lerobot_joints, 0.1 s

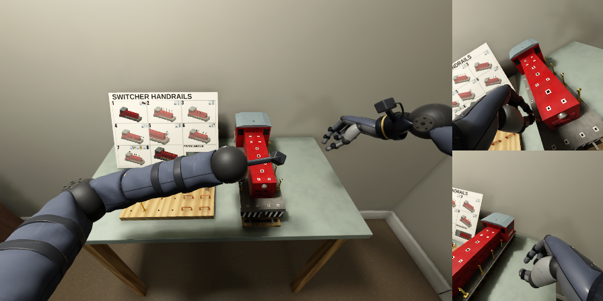R joints 72 75 -67 100 -87 47 -149, 580 -321 1013, 8 50 -86, 100 0 9, 4, tips 15 32 125, 16 60 125, 6 43 74, -10 40 66, -21 39 59. L joints 68 14 -75 109 32 -95 87, 512 -56 929, 6 -17 -98, -100 -5 -5, 0, tips 15 -40 124, 17 -54 126, 6 -44 67, -10 -41 59, -21 -40 54. Torso joints 655. Base. Camera 135 -2 1375, 76 -2 -65, -2 -100 0
{"right_j1.pos": 72.1, "right_j2.pos": 74.7, "right_j3.pos": -66.8, "right_j4.pos": 100.1, "right_j5.pos": -86.5, "right_j6.pos": 46.5, "right_j7.pos": -149.1, "right_grip.pos": 5, "right_thumb_x.pos": 15.4, "right_thumb_y.pos": 32.5, "right_thumb_z.pos": 124.9, "right_index_x.pos": 15.8, "right_index_y.pos": 60.4, "right_index_z.pos": 125.4, "right_middle_x.pos": 6.5, "right_middle_y.pos": 43.3, "right_middle_z.pos": 74.2, "right_ring_x.pos": -9.6, "right_ring_y.pos": 39.8, "right_ring_z.pos": 66.4, "right_little_x.pos": -21.0, "right_little_y.pos": 39.4, "right_little_z.pos": 59.4, "left_j1.pos": 67.6, "left_j2.pos": 14.1, "left_j3.pos": -74.5, "left_j4.pos": 108.6, "left_j5.pos": 31.6, "left_j6.pos": -95.2, "left_j7.pos": 87.4, "left_grip.pos": 0, "left_thumb_x.pos": 15.2, "left_thumb_y.pos": -39.8, "left_thumb_z.pos": 124.5, "left_index_x.pos": 16.5, "left_index_y.pos": -53.8, "left_index_z.pos": 125.6, "left_middle_x.pos": 6.4, "left_middle_y.pos": -44.0, "left_middle_z.pos": 66.5, "left_ring_x.pos": -10.4, "left_ring_y.pos": -41.3, "left_ring_z.pos": 59.3, "left_little_x.pos": -21.3, "left_little_y.pos": -40.3, "left_little_z.pos": 53.6, "t1.pos": 655.0, "forward.pos": 0.0, "left.pos": 0.0, "turn_left.pos": 0.0}

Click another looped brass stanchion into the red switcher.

{"right_j1.pos": 72.1, "right_j2.pos": 74.8, "right_j3.pos": -66.8, "right_j4.pos": 100.1, "right_j5.pos": -86.5, "right_j6.pos": 46.5, "right_j7.pos": -149.1, "right_grip.pos": 5, "right_thumb_x.pos": 15.5, "right_thumb_y.pos": 32.2, "right_thumb_z.pos": 124.1, "right_index_x.pos": 15.3, "right_index_y.pos": 60.0, "right_index_z.pos": 125.3, "right_middle_x.pos": 6.4, "right_middle_y.pos": 43.5, "right_middle_z.pos": 73.7, "right_ring_x.pos": -9.6, "right_ring_y.pos": 39.7, "right_ring_z.pos": 66.5, "right_little_x.pos": -20.8, "right_little_y.pos": 39.4, "right_little_z.pos": 59.5, "left_j1.pos": 67.8, "left_j2.pos": 13.9, "left_j3.pos": -74.3, "left_j4.pos": 108.6, "left_j5.pos": 31.8, "left_j6.pos": -95.4, "left_j7.pos": 87.4, "left_grip.pos": 0, "left_thumb_x.pos": 16.5, "left_thumb_y.pos": -45.2, "left_thumb_z.pos": 123.1, "left_index_x.pos": 17.3, "left_index_y.pos": -49.2, "left_index_z.pos": 124.1, "left_middle_x.pos": 6.3, "left_middle_y.pos": -43.8, "left_middle_z.pos": 66.8, "left_ring_x.pos": -10.6, "left_ring_y.pos": -41.4, "left_ring_z.pos": 59.1, "left_little_x.pos": -21.4, "left_little_y.pos": -40.3, "left_little_z.pos": 54.1, "t1.pos": 655.1, "forward.pos": 0.0, "left.pos": 0.0, "turn_left.pos": 0.0}
